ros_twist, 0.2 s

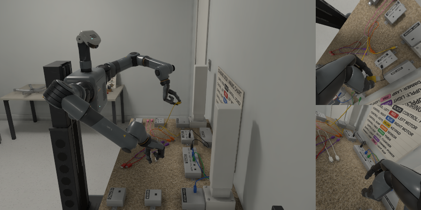R 448 -334 146, -2 6 -100, 86 52 2, 15, tips 17 25 124, 25 68 125, 6 43 75, -13 40 66. L 578 133 283, 82 -18 -54, 56 13 82, 3, tips 18 -32 124, 25 -59 125, 6 -45 63, -14 -43 57. Base. Camera 497 -1399 808, -3 94 -34, 100 3 0

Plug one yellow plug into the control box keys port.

right_twist: {linear: {x: 0.000, y: 0.000, z: 0.000}, angular: {x: 0.00, y: 0.00, z: 0.00}}
right_gripper: {position: 0.014}
right_thumb: {thumb_x: 0.000, thumb_y: 0.000, thumb_z: 0.000}
right_index: {index_x: 0.000, index_y: 0.000, index_z: 0.000}
right_middle: {middle_x: 0.000, middle_y: 0.000, middle_z: 0.000}
right_ring: {ring_x: 0.000, ring_y: 0.000, ring_z: 0.000}
left_twist: {linear: {x: -0.010, y: -0.070, z: 0.096}, angular: {x: -0.26, y: -0.03, z: 0.01}}
left_gripper: {position: 0.000}
left_thumb: {thumb_x: 0.000, thumb_y: 0.000, thumb_z: 0.000}
left_index: {index_x: 0.000, index_y: 0.000, index_z: 0.000}
left_middle: {middle_x: 0.000, middle_y: 0.000, middle_z: 0.000}
left_ring: {ring_x: 0.000, ring_y: 0.000, ring_z: 0.000}
cmd_vel: {linear: {x: 0.000, y: 0.000}, angular: {z: 0.00}}
